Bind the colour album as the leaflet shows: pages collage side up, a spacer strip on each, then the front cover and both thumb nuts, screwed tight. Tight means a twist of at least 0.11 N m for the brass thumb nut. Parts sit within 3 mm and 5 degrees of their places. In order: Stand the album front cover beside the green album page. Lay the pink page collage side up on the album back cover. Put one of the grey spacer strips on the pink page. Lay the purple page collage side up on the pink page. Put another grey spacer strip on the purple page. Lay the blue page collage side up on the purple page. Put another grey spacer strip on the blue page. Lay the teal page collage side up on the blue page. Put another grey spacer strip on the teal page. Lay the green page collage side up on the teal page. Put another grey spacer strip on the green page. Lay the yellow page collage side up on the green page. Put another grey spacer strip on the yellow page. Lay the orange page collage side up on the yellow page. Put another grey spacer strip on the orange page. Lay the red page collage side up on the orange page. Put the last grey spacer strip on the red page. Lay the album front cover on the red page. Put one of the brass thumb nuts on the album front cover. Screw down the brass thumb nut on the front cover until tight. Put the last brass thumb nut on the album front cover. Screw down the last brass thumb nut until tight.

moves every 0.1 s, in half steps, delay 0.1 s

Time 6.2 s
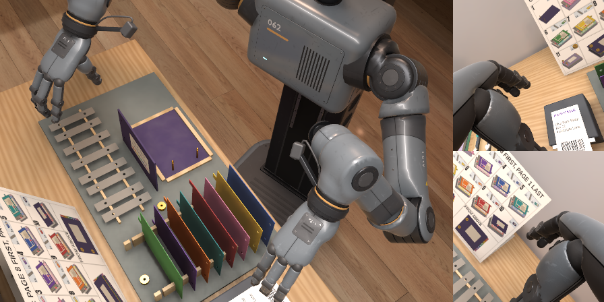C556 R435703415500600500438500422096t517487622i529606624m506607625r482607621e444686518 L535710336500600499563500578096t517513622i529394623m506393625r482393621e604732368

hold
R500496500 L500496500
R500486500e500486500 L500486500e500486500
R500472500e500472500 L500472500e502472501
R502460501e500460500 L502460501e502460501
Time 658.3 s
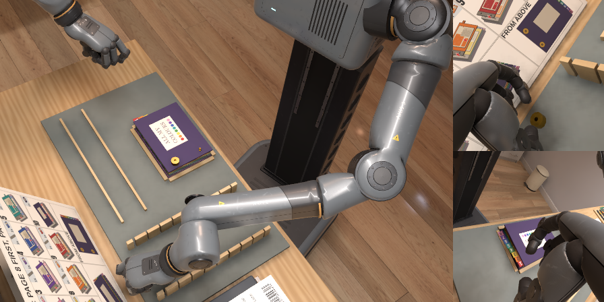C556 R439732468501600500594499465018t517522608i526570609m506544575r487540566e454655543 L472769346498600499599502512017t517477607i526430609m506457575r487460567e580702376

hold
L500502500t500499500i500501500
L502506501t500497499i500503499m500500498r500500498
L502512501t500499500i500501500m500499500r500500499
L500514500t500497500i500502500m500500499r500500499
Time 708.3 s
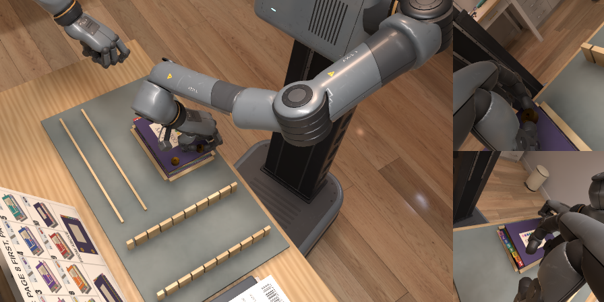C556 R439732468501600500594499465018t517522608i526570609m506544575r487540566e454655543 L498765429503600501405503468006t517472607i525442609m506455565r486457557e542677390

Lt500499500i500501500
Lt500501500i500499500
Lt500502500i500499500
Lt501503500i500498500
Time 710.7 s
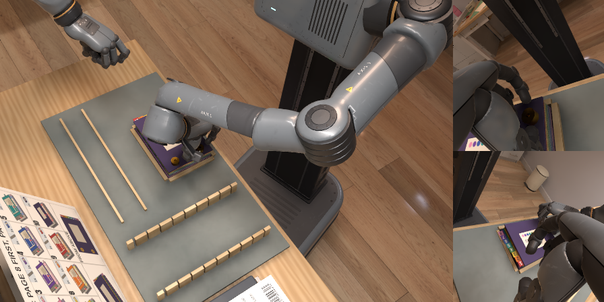C556 R439732468501600500594499465018t517522608i526570609m506544575r487540566e454655543 L497765429501600502445503416018t517478608i526430609m506457575r487460566e551677380

L498500499502464501500e523492479
L498500499502466501500
L499498497500466500500
L500498500500464500500
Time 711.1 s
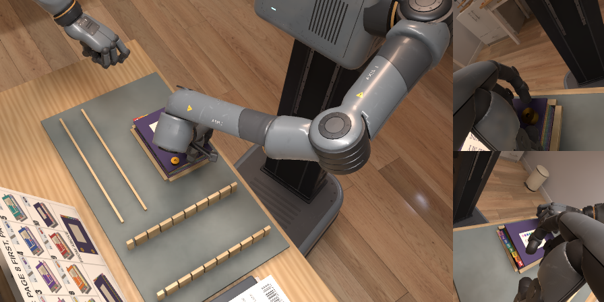C556 R439732468501600500594499465018t517522608i526570609m506544575r487540566e454655543 L497765429501600503470503405018t517478608i526430609m506457575r487460566e556676375

L498500499500464500500
L498500499500466500500
L499500497500466500500e522486482
L499500497501466503500e521482484
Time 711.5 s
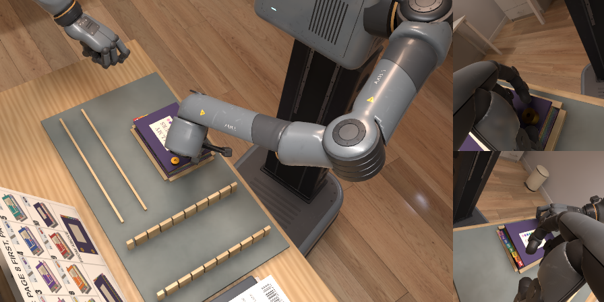C556 R439732467501600500594499465018t517522608i526570609m506544575r487540566e454655543 L496764429500600502496502400018t517478608i526430609m506457575r487460566e561675371

L501500498501464503500e521482484
L501500498500464500500e517480487
L501500498500464500500e513478489
L499498497500466500500e507472492
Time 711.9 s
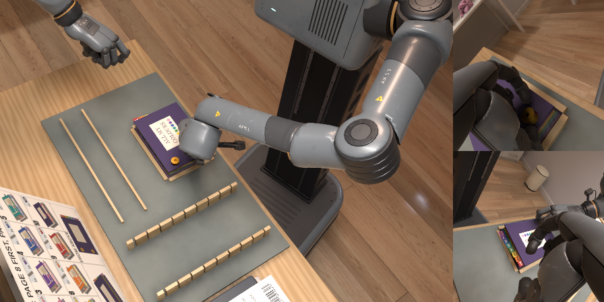C556 R439732468501600500594499465018t517522608i526570609m506544575r487540566e454655543 L496765428499600502523502403018t517478608i526430609m506457575r487460566e565671368

L499500497500466500500
L498502499499464502500
L499500497499464502500
Re500502500 L501500498500466500500e497470501
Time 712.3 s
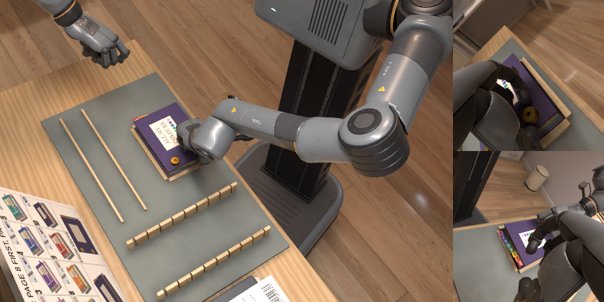C556 R439732467501600500594499465018t517522608i526570609m506544575r487540566e454655543 L496765427498600501551502414018t517478608i526430609m506457575r487460566e565660367

L502500501503466499500e534524485
L503500502502464501500e567572476
L504500498499464502500e578590480
L502500497499464502500e573588493
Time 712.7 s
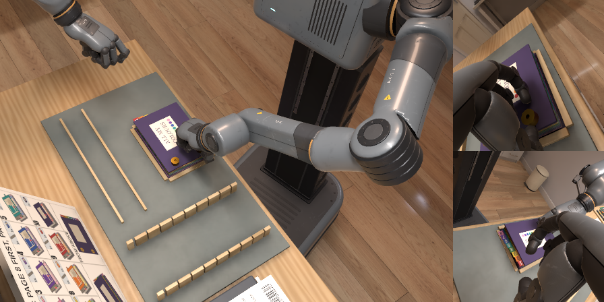C556 R439732468501600500594499465018t517522608i526570609m506544575r487540566e454655543 L496765428498600501569502427018t517478608i526430609m506457575r487460566e571666365

L499500497500464500500e564580501
L498500499500464500500e553572507
L501500498499464502500e546564512
L501500498499464502500
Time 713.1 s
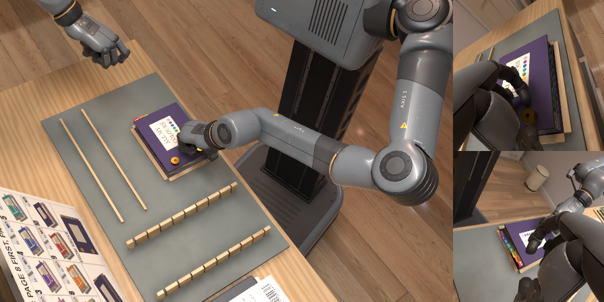C556 R439732468501600500594499465018t517522608i526570609m506544575r487540566e454655543 L496764427498600501587502451018t517478608i526430609m506457575r487460566e587686365

L501500498500466500500
L500500500500466500500
L500500500499464502500
L501500498499464502500
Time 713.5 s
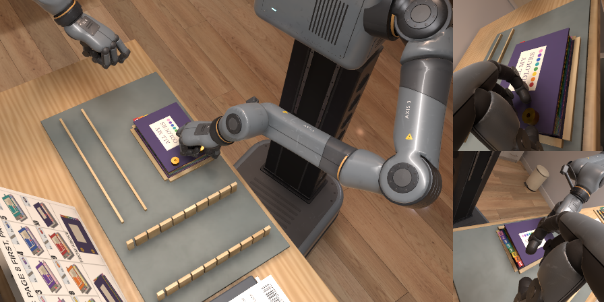C556 R439732467501600500594499465018t517522608i526570609m506544575r487540566e454655543 L497764427498600500597502476018t517478608i526430609m506457575r487460566e593697369

L501500498499464502500
L502500501500466500500
L502500501500466500500
L501502498500466500500
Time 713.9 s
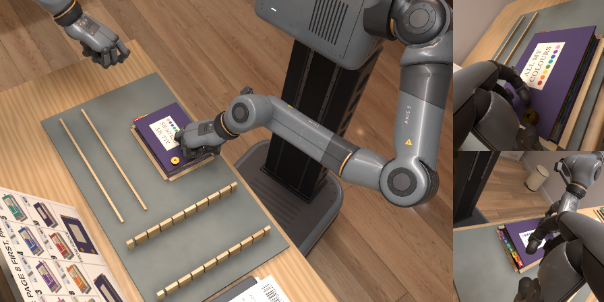C556 R439732467501600500594499465018t517522608i526570609m506544575r487540566e454655543 L497764426498600500600502503018t517478608i526430609m506457575r487460566e596706375

L501502498500466500500
L501500498498464499500e495528525
L502500501497464501500e492526526
L502500501497466501500e493528528
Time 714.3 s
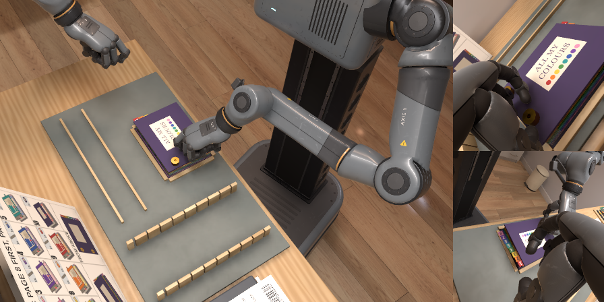C556 R439732468501600500594499465018t517522608i526570609m506544575r487540566e454655543 L497764426498600499596503529018t517478608i526430609m506457575r487460566e596712381

L503500499500466500500e493528528
L503500499500464500500e490526529
L503500499500464500500
L502500501498466499500
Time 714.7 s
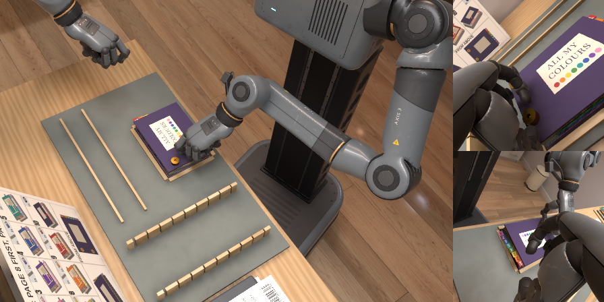C556 R439732468501600500594499465018t517522608i526570609m506544575r487540566e454655543 L498764426498600499584502554018t517478608i526430609m506457575r487460566e594718387

L502500501498466499500
L502500501500464500500
L502500501500464500500
L502498501498466499500e480518532
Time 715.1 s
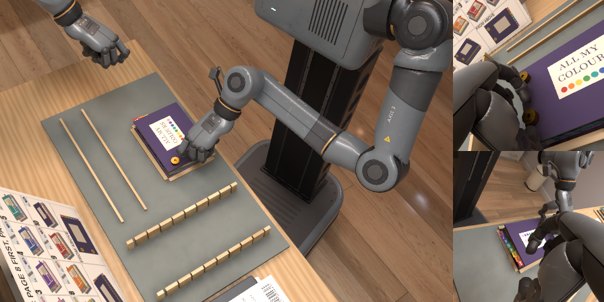C556 R439732468501600500594499465018t517522608i526570609m506544575r487540566e454655543 L498764426498600498567502574018t517478608i526430609m506457575r487460566e591723395

L503500502498466499500e480516532
L502502501500466500500e481516533
L502500501500472500500
L500500500500480500500
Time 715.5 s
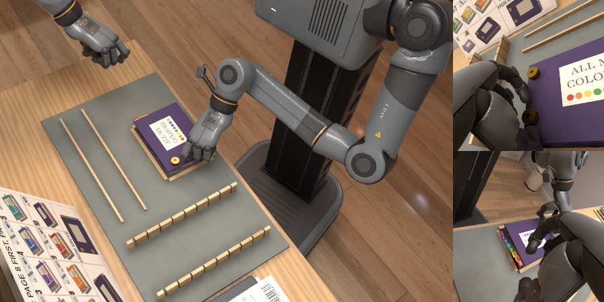C556 R439732468501600500594499465018t517522608i526570609m506544575r487540566e454655543 L499764426499600498548502588018t517478608i526430609m506457575r487460566e588726402

L501500498500490500500
hold
hold
hold
Lt500497500i500503500
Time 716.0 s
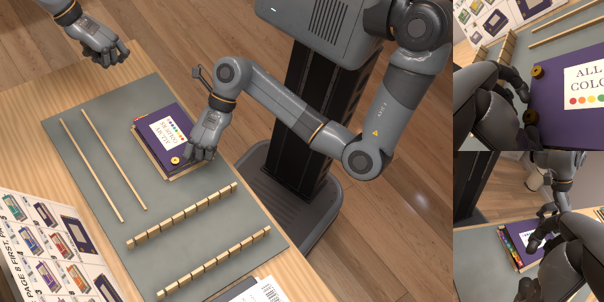C556 R439732468501600500594499465018t517522608i526570609m506544575r487540566e454655543 L499765426499600498544502590018t517478608i526430609m506457575r487460566e587727403

Lt500495500i500505500
hold
L500500500i500505500
Lt500503500i500505500
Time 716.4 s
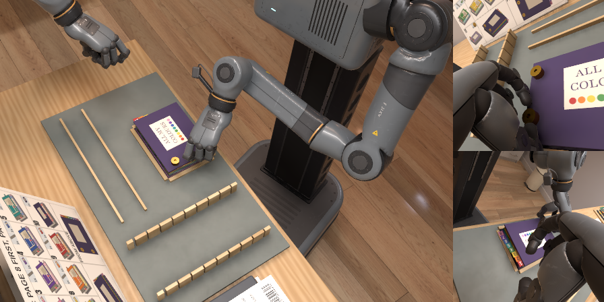C556 R439732468501600500594499465018t517522608i526570609m506544575r487540566e454655543 L499765426499600498544502590012t517474608i526434609m506457575r487460566e587727403

Li500505500
Li500505500
Li500505500
L500500500i500505500
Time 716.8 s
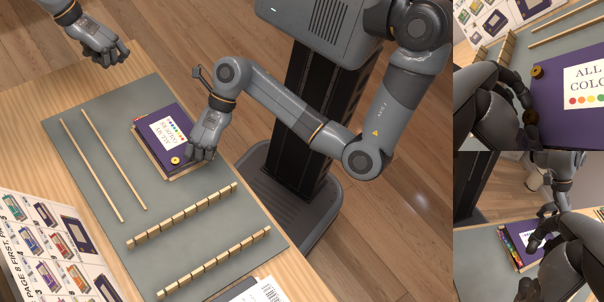C556 R439732468501600500594499465018t517522608i526570609m506544575r487540566e454655543 L499765426499600498544502590011t517477608i525441609m506457575r487460566e587727403

Li500503500
Lt500498500i500501499m500500499
Lt500495499i500503497m500500497r500500498
Lt501493498i500505496r500500497
Lm500500497r500500497
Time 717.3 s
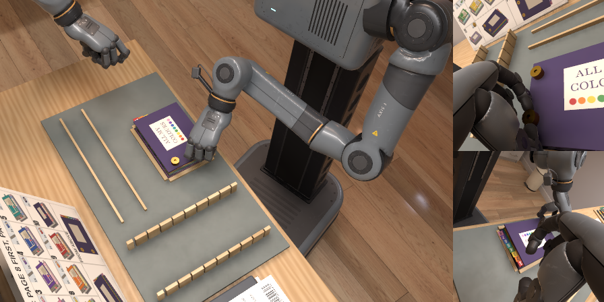C556 R439732467501600500594499465018t517522608i526570609m506544575r487540566e454655543 L498765426499600498544502590006t518473607i525443608m506456572r487460564e587727403

Lt500494498i499507497m500500497r500500497
Li499508497m500500497r500500497
Lt500496498m500500497r500500497
Lm500500497r500500497
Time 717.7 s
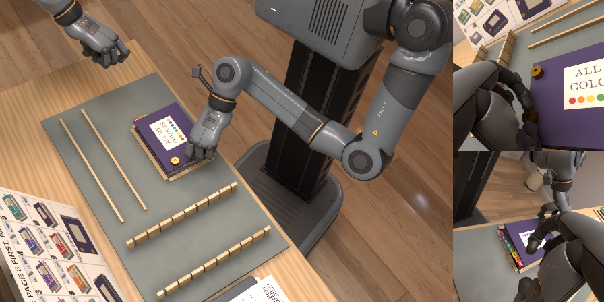C556 R439732468501600500594499465018t517522608i526570609m506544575r487540566e454655543 L499764426499600498544502590005t517472608i525443609m506456569r487460561e587727403

L500502500
Lm500500497r500499498
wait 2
L500502500500506500500m500499498r500499499
L498502499500514500500
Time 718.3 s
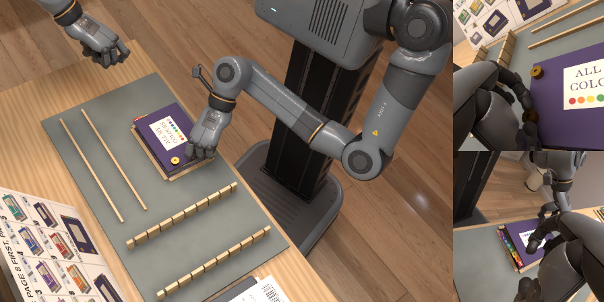C556 R439732468501600500594499465018t517522608i526570609m506544575r487540566e454655543 L498764426499600498544502590005t517472608i525443609m506456565r487459558e587727403

L498500499500524500500
L498500499500532500500
L498502499500536500500
L498502499501536498500e513478461
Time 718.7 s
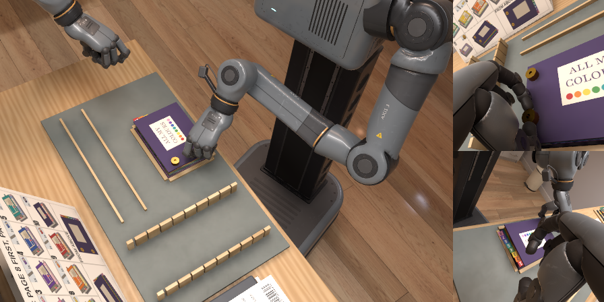C556 R439732468501600500594499465018t517522608i526570609m506544575r487540566e454655543 L498764426499600497561503580006t517472608i525443609m506455563r487458557e590724397

L498502499501534498500e513476461
L498502499500534500500e515476465
L498502499500534500500e514478467
L498500499500534500500e513478468
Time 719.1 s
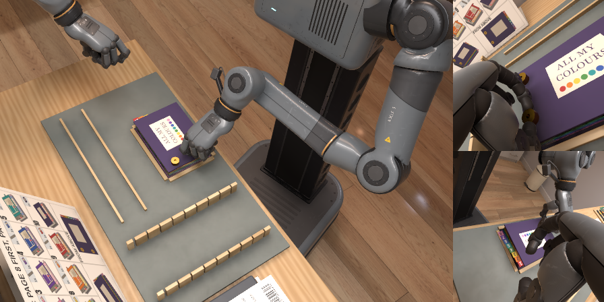C556 R439732468501600500594499465018t517522608i526570609m506544575r487540566e454655543 L498765426498600498579503561006t517472608i525443609m506455563r487458557e593719389

L498500499500536500500e512476467
L497500501501536498500e511474469
L497502501503534499500e508474470
L498502499502534501500e508472470
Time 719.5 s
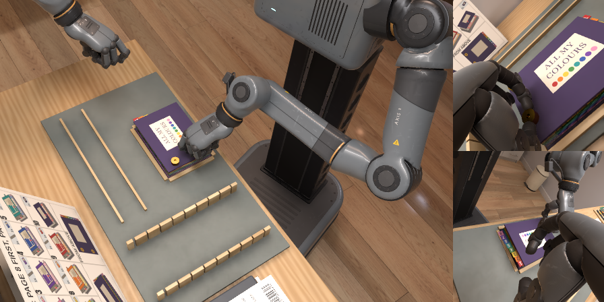C556 R439732468501600500594499465018t517522608i526570609m506544575r487540566e454655543 L497764426498600498592502538006t517472608i525443609m506455563r487458557e595714382

L498500499500534500500
L497502501500534500500
L499502502500534500500
L500502500500534500500
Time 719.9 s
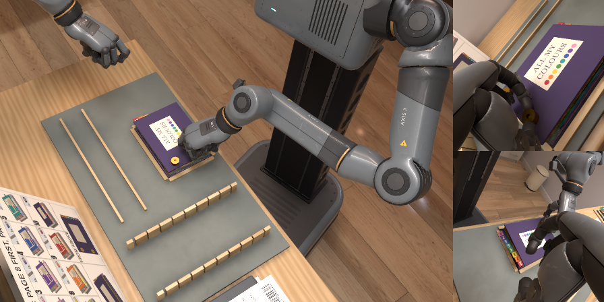C556 R439732468501600500594499465018t517522608i526570609m506544575r487540566e454655543 L497765426497600499599503513006t517472608i525443609m506455563r487458557e596708376

L499502502501534498500
L500502500501534498500
L500502500500536500500
L499502502500534500500e483456474
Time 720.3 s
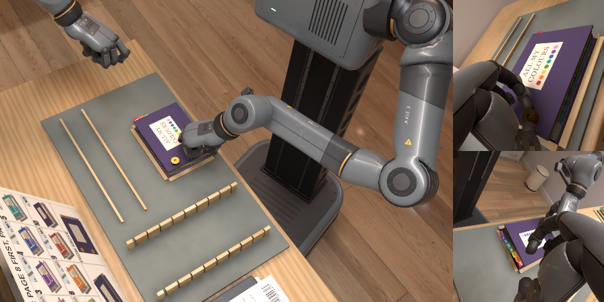C556 R439732468501600500594499465018t517522608i526570609m506544575r487540566e454655543 L497765426497600500599503487006t517471608i525443609m506455563r487458557e595701371

L499502502500534500500e477454476
L499502502500534500500e475454479
L499502502501534498500e474454481
L499502502501536498500t502496498r500499499
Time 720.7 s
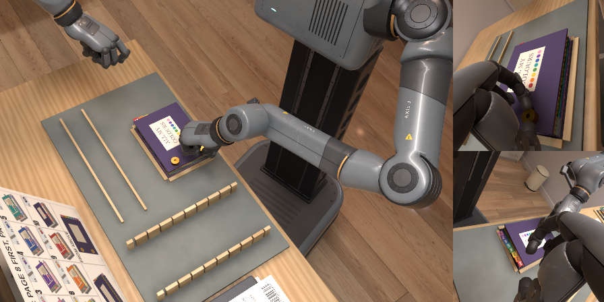C556 R439732467501600500594499465018t517522608i526570609m506544575r487540566e454655543 L496765427497600500592503462006t517471608i525443609m506455563r487458557e589691367

L499500502500536500500
L501500503500534500500
L501500503500534500500
L501500503498534499500
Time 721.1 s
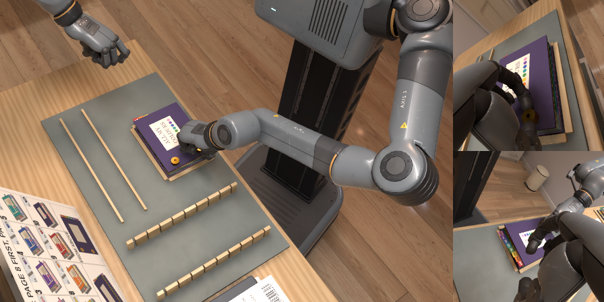C556 R439732467501600500594499465018t517522608i526570609m506544575r487540566e454655543 L496765427497600501581503442006t517472608i525443609m506455563r486457556e584682364

L501500503499534497500
L501500503501534498500
L500502500500532500500e417406529
L499502497498530499500e446450522
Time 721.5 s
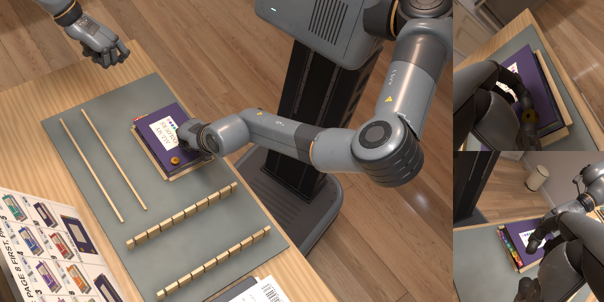C556 R439732467501600500594499465018t517522608i526570609m506544575r487540566e454655543 L496765428498600502561503421006t517472608i525443609m506455563r486457556e565659367

Re500502500 L500502500498530499500e483500509
L503502502500534500500e509538496
L503502502501536498500
L502502501501536498500
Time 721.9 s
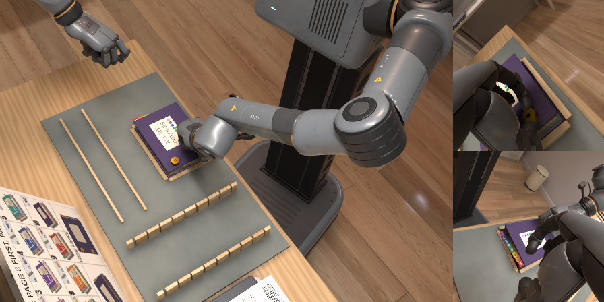C556 R439732468501600500594499465018t517522608i526570609m506544575r487540566e454655543 L496765428498600502540503408006t518471608i525442609m506455563r486457556e564664368

L502502501498536499500
L502500501500534500500
L502500501501534498500
L502502501501534498500
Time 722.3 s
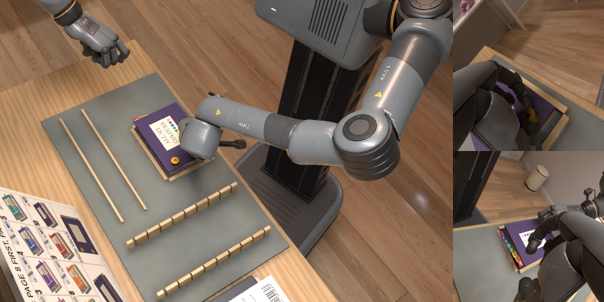C556 R439732468501600500594499465018t517522608i526570609m506544575r487540566e454655543 L496765428499600503515503401006t518471608i525442610m506455563r486457556e564671369

L503502499500534500500e478512515
L503502499500536500500
L503502499498536499500
L503502499498534499500
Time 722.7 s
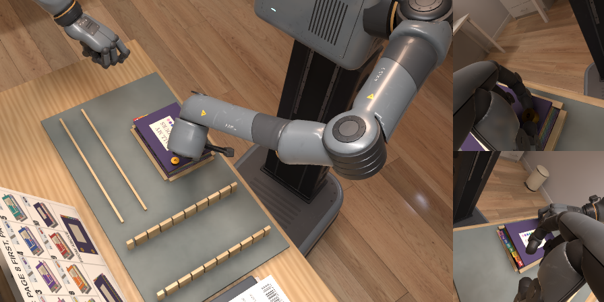C556 R439732468501600500594499465018t517522608i526570609m506544575r487540566e454655543 L496765429499600503492503400006t518471608i525442610m506455563r486457556e560673371

L503502499500534500500
L503502499500534500500
L503502499500534500500
L501502498498534499500e474500522
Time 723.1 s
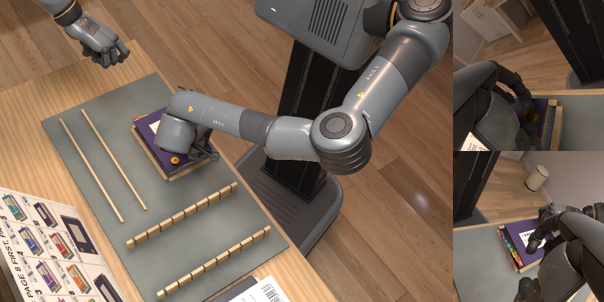C556 R439732468501600500594499465018t517522608i526570609m506544575r487540566e454655543 L497765429500600503466503406006t518471608i525442610m506455563r486457556e556676375

L501502498497534501500e474498522
L501502498499534502500e477500521
L501502498500534500500
L501502498500534500500
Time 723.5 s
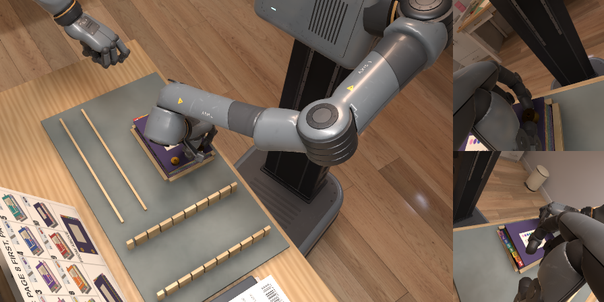C556 R439732468501600500594499465018t517522608i526570609m506544575r487540566e454655543 L497765429501600503441503420006t518471608i525442610m506455563r486457556e550676381

L501502498500536500500
L503500499499536502500
L503500499497534501500
L503502499498534499500
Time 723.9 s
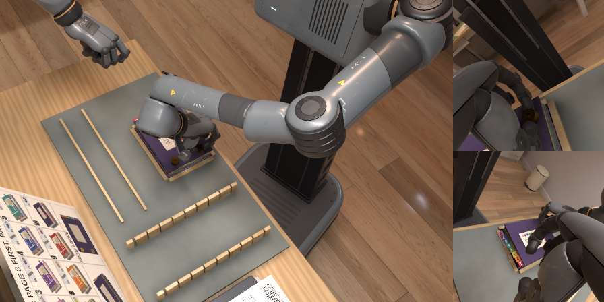C556 R439732468501600500594499465018t517522608i526570609m506544575r487540566e454655543 L498765429501600503424503435006t518471608i525442610m506455563r486457556e547677384

L501502498500534500500e479494520
L501502498500534500500
L501502498500530500500
L502502497500522500500
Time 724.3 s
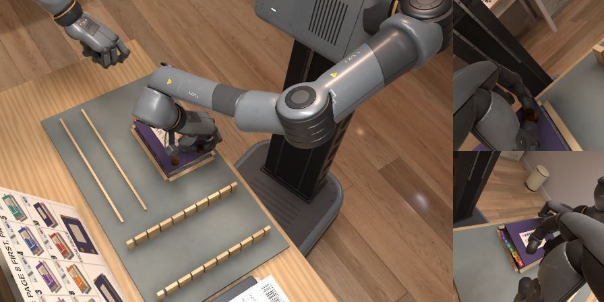C556 R439732468501600500594499465018t517522608i526570609m506544575r487540566e454655543 L498765429502600502410503457006t518471608i525442610m506455563r486457556e543676388

L501502498499512502500
hold
hold
Lt501498499i500506497
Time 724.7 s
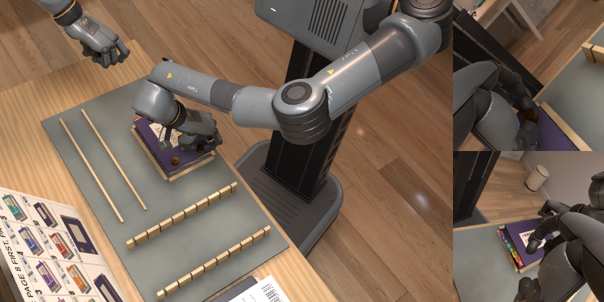C556 R439732468501600500594499465018t517522608i526570609m506544575r487540566e454655543 L498765429502600501406502467006t518471608i525442610m506455563r486457556e541676390

L499500497t500499500i500502500
Lt500501500i500499500
Lt500502500i500499500
Lt500502499i500498499
Lt500503500i500498500
Lt500506500i501491499m500501503r500501502
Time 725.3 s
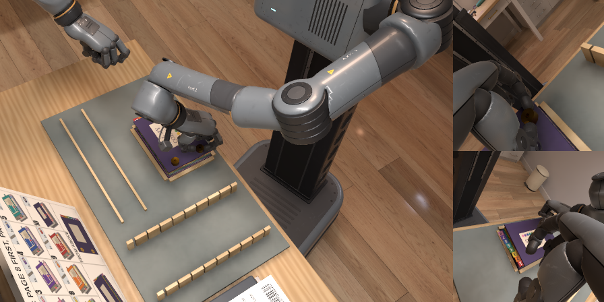C556 R439732468501600500594499465018t517522608i526570609m506544575r487540566e454655543 L498765429502600501406502467009t517474608i525440610m506455563r486457556e542676390

Lt500506500i501490499m500501507r500501505
Lt500503500m500501507r500501505
Lt500499500m500500506r500501505
Lm500500505r500501505
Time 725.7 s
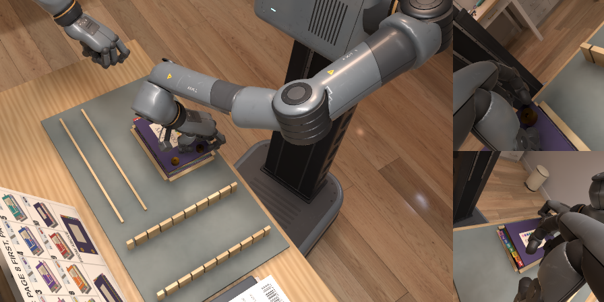C556 R439732468501600500594499465018t517522608i526570609m506544575r487540566e454655543 L498765429502600501406502467019t517479608i526430609m506457570r487458561e542676390

Lr500501504
L500498500500494500500r500501503
L500498500500484500500
L500500500500474500500
